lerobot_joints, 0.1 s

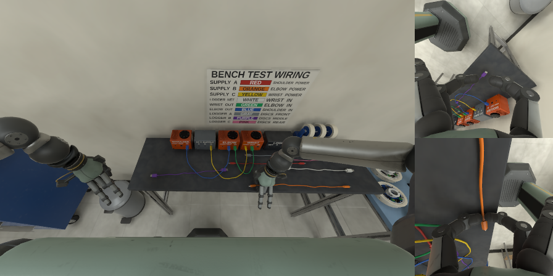R joints 77 57 -113 113 -56 -10 -44, 383 -249 1, -7 16 -98, -99 -10 6, 2, tips 0 -12 128, 23 103 129, 0 8 131, -23 102 129. L joints 112 92 -119 127 -77 2 -20, 357 396 160, 6 -17 -98, 82 57 -5, 15, tips 0 17 129, 23 -102 130, 0 -16 131, -23 -102 130. Torso joints 847. Base. Head 0 51. Camera 130 1 708, 63 0 -78, 0 -100 0
{"right_j1.pos": 77.1, "right_j2.pos": 57.0, "right_j3.pos": -112.5, "right_j4.pos": 113.1, "right_j5.pos": -56.3, "right_j6.pos": -10.3, "right_j7.pos": -43.9, "right_grip.pos": 2, "right_thumb_x.pos": 0.0, "right_thumb_y.pos": -11.7, "right_thumb_z.pos": 128.5, "right_index_x.pos": 23.0, "right_index_y.pos": 103.0, "right_index_z.pos": 128.7, "right_middle_x.pos": 0.0, "right_middle_y.pos": 8.3, "right_middle_z.pos": 130.9, "right_ring_x.pos": -23.0, "right_ring_y.pos": 102.2, "right_ring_z.pos": 129.1, "left_j1.pos": 112.2, "left_j2.pos": 92.1, "left_j3.pos": -119.0, "left_j4.pos": 127.1, "left_j5.pos": -76.5, "left_j6.pos": 1.6, "left_j7.pos": -20.3, "left_grip.pos": 12, "left_thumb_x.pos": 0.0, "left_thumb_y.pos": 17.3, "left_thumb_z.pos": 128.8, "left_index_x.pos": 23.0, "left_index_y.pos": -102.0, "left_index_z.pos": 129.8, "left_middle_x.pos": 0.0, "left_middle_y.pos": -15.9, "left_middle_z.pos": 130.5, "left_ring_x.pos": -23.0, "left_ring_y.pos": -102.1, "left_ring_z.pos": 129.5, "t1.pos": 846.6, "forward.pos": 0.0, "left.pos": 0.0, "turn_left.pos": 0.0, "pan.pos": 0.1, "tilt.pos": 51.0}

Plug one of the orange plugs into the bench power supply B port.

{"right_j1.pos": 76.9, "right_j2.pos": 56.9, "right_j3.pos": -112.6, "right_j4.pos": 112.9, "right_j5.pos": -56.2, "right_j6.pos": -10.2, "right_j7.pos": -44.0, "right_grip.pos": 0, "right_thumb_x.pos": 0.0, "right_thumb_y.pos": -9.7, "right_thumb_z.pos": 127.0, "right_index_x.pos": 23.0, "right_index_y.pos": 100.0, "right_index_z.pos": 131.2, "right_middle_x.pos": 0.0, "right_middle_y.pos": 2.4, "right_middle_z.pos": 127.9, "right_ring_x.pos": -23.0, "right_ring_y.pos": 100.7, "right_ring_z.pos": 130.6, "left_j1.pos": 112.2, "left_j2.pos": 92.0, "left_j3.pos": -119.0, "left_j4.pos": 127.0, "left_j5.pos": -76.5, "left_j6.pos": 1.6, "left_j7.pos": -20.3, "left_grip.pos": 12, "left_thumb_x.pos": 0.0, "left_thumb_y.pos": 17.7, "left_thumb_z.pos": 128.9, "left_index_x.pos": 23.0, "left_index_y.pos": -103.0, "left_index_z.pos": 128.8, "left_middle_x.pos": 0.0, "left_middle_y.pos": -16.3, "left_middle_z.pos": 130.5, "left_ring_x.pos": -23.0, "left_ring_y.pos": -101.7, "left_ring_z.pos": 129.9, "t1.pos": 846.4, "forward.pos": -0.1, "left.pos": 0.0, "turn_left.pos": 0.0, "pan.pos": 0.2, "tilt.pos": 50.9}
